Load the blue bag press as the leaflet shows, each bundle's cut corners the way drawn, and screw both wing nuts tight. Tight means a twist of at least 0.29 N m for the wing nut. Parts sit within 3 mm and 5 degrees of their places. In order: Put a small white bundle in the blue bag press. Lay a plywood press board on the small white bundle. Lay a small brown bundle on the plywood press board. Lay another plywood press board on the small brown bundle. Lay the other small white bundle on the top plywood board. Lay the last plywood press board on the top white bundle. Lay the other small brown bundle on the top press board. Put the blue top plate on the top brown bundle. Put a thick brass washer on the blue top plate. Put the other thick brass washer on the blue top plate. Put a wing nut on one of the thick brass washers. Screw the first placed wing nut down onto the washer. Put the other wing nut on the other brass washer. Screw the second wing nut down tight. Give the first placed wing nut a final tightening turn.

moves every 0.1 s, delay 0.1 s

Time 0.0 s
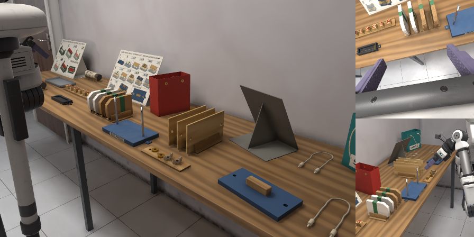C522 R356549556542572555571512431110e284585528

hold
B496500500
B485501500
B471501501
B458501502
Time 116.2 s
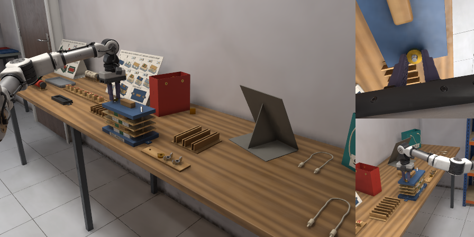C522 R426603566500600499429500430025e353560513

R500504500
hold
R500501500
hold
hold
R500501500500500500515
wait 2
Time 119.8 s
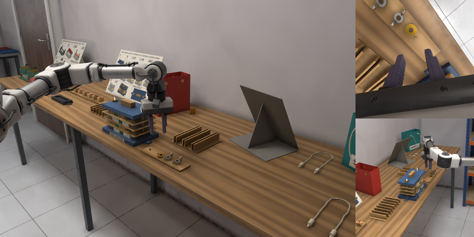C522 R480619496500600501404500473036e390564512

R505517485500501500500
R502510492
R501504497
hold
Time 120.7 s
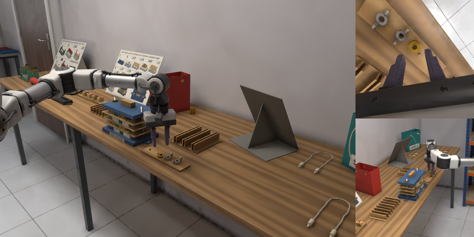C522 R481626492500600501403500474036e393568511

R501519501
R500519500
R499516499
R500512499e500502500
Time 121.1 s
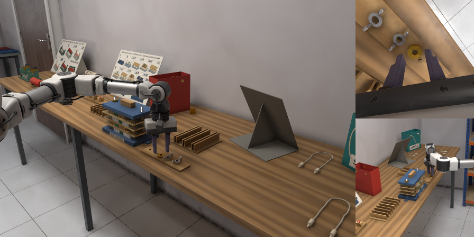C522 R482634492499600500403499474036e393572511

R500509500
R500504500
hold
R500500500501500500464
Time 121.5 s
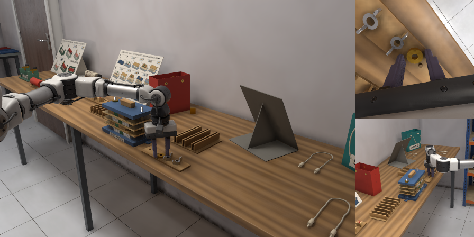C522 R482636492499600500403499474036e393573511

R500500500
hold
hold
hold
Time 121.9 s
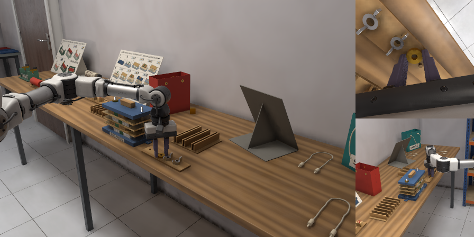C522 R482636492499600501403499474026e393572511

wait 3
R500496500
R500491500
R498483502
R496476506
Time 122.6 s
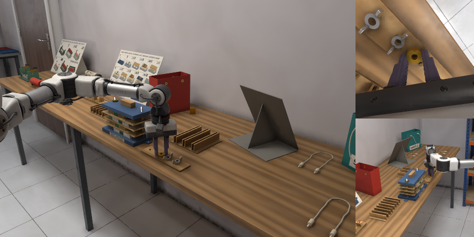C522 R482633492499600501403499474026e393571511

R492470513501501501500
R487467521502501502500e490478501
R483465529503501502500
R481465534503500503500
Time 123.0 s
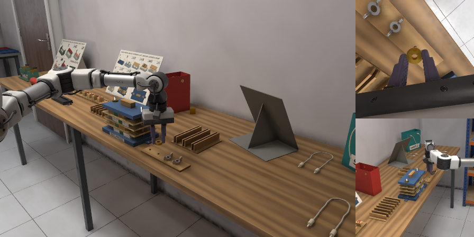C522 R477620499498600503403498475026e388563512

R481464536502497502500
R482462535501495501500
R483460535501495501500e485479498
R483460535501494500500e488477497
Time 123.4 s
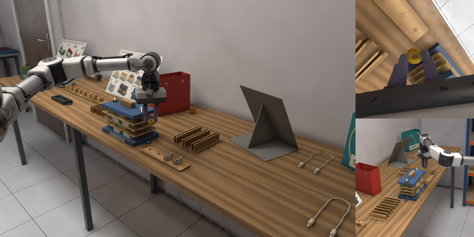C522 R469604514495600505404497471026e381555512

R484462533500494500500
R485468532499495500500
R488482527499499499500
R489496522499502498500
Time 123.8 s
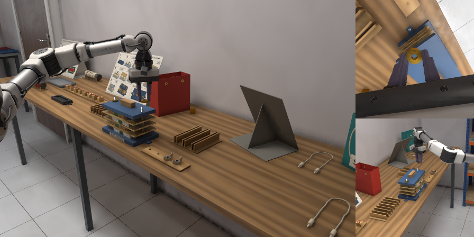C522 R463589528495600504407497464026e377550511

R492510516498505497500
R496519510498507497500
R498519505498506498500e493510503
R498512503499504499500
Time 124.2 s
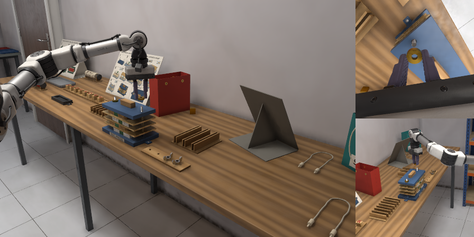C522 R460594534499600501404499471026e373554513

R499505501
R500502500500501500500
hold
R500500500
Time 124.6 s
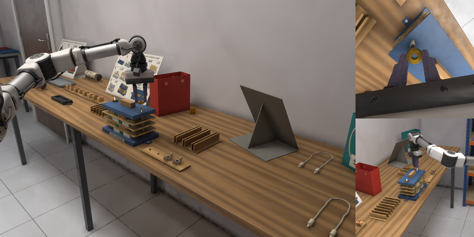C522 R459596534500600501403500474026e373555513

hold
R500500498
R501500496
R502500495
R502500495
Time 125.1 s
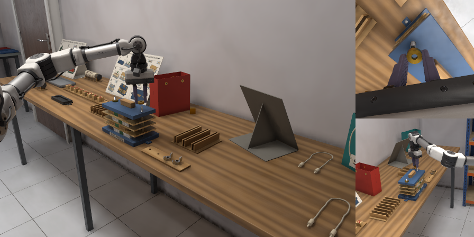C522 R460596533499600501403500474026e373555513

R501500495
R501501496
R501503498
R500505500
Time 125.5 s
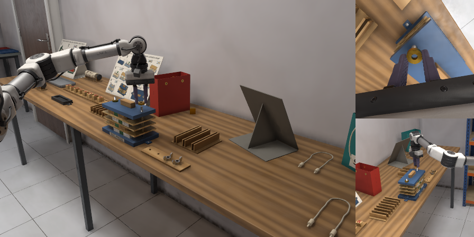C522 R460597532499600501403500474026e373555513

R500506500
R500505500
R500505500
R500506500
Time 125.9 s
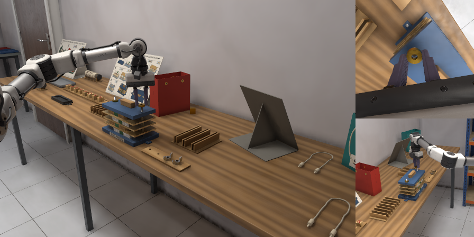C522 R460599532499600501403500474026e373557513

R500506500
R500505500
R500505500
R500505500
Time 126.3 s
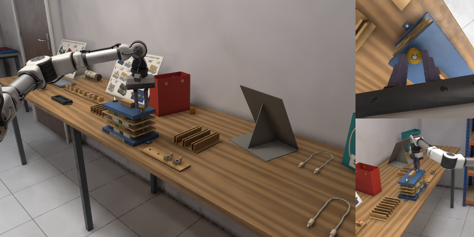C522 R460602532499600501403500474026e372558514

R500505501
R499505501
R499505500
R500505500
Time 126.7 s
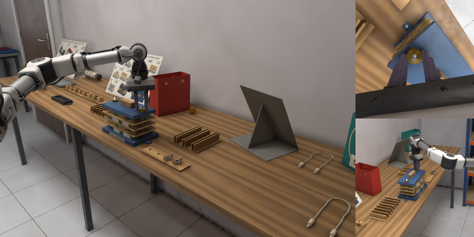C522 R460604532499600501403500474026e372559514

R500504500
hold
hold
R500500500
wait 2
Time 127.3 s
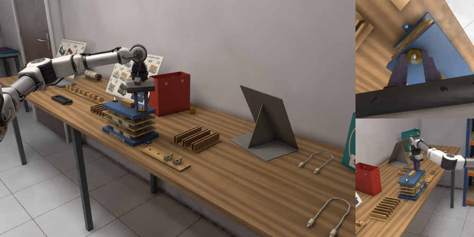C522 R460605532499600501403500474026e372560514

hold
R500501500500500500515
R500501500500500500514
hold
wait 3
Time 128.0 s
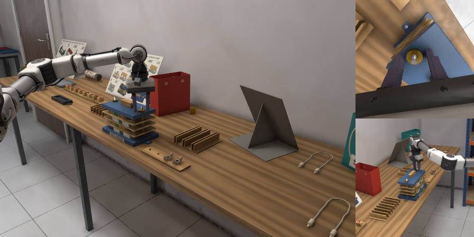C522 R460605532499600501403500474040e372560514

R500498500
R500494500
R501488499500501500500
R502482498500503499500
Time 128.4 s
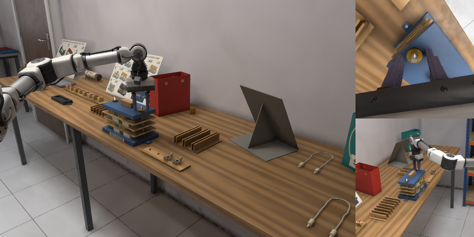C522 R460602531499600501403500475040e372559514

R504479494500506499493
R507481487501512498500
R511488480503519497500e502495499
R514500473504523497500e502497499
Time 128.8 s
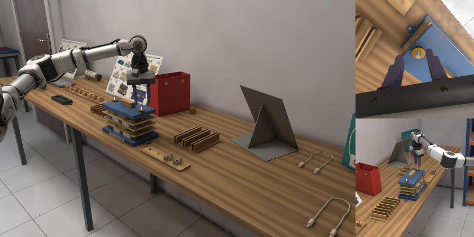C522 R463595526503600502400503492036e374556513

R517509467504525499500
R519518463505525502500
R520523460507524504500
R520527458508522505500
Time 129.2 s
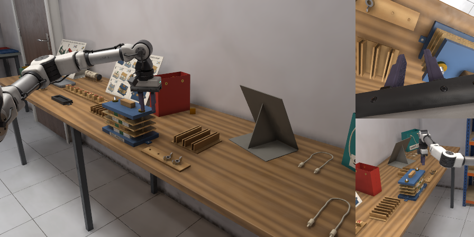C522 R471602511502600509404500528033e380558513

R521529458506522505500e530505495
R524531459501522504500e532509494
R525532463496521503500e531516494
R525531468492519502500e528521494
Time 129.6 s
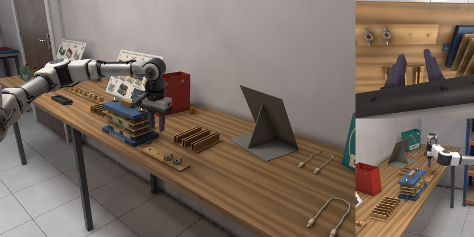C522 R481615494500599512418493557033e393562510

R522527474490515501500
R516519482492510500500
R509511490495506500500
R504504496497503500500
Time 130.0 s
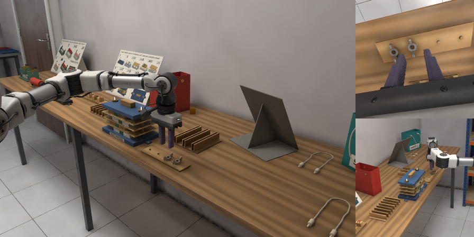C522 R488623486499600501429499571033e401569509

hold
R500500500
hold
R500502501501499499500
R500506501501498499500
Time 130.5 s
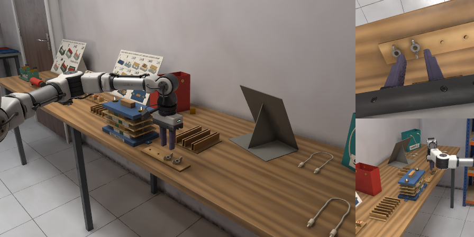C522 R488624485499600500430500571033e401570509

R500511502
R501516502500498500500
R501519501
R500519499500500500500
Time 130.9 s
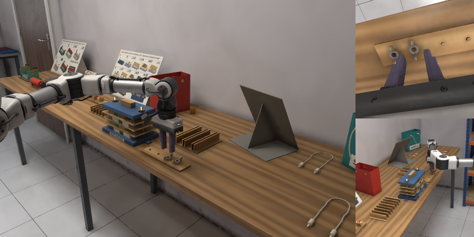C522 R489629486500600500428500569033e401574509

R500516499e499505501
R500512499
R500507500
hold
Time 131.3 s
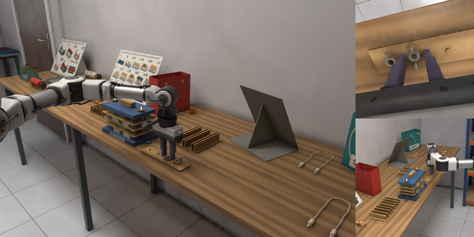C522 R489635486500600500428500570033e401576509

R500501500
R500500500500500500467
hold
hold
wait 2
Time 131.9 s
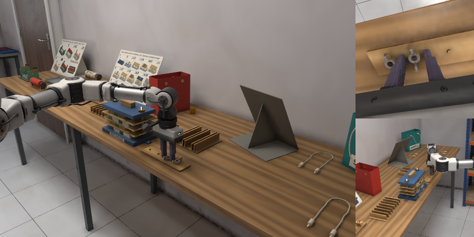C522 R489636486500600500428500570026e401576509

hold
hold
hold
R500496500
R500490500
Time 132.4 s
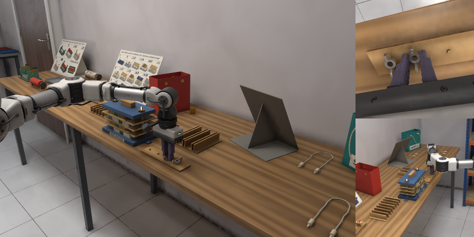C522 R489635486500600500428500570019e401576509

R498481502
R496474505501498499500
R492467511501496498500e488481504
R487462518502494499500
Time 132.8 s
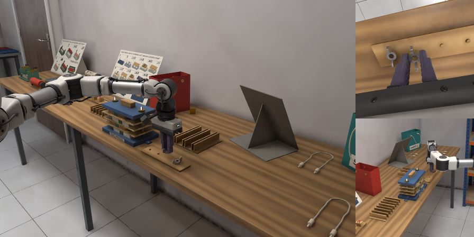C522 R487625488502600501426500567019e398570510

R482459525502492498500
R478460529502490498500
R475462533502488498500e471479505
R474465535501488499500e469481504
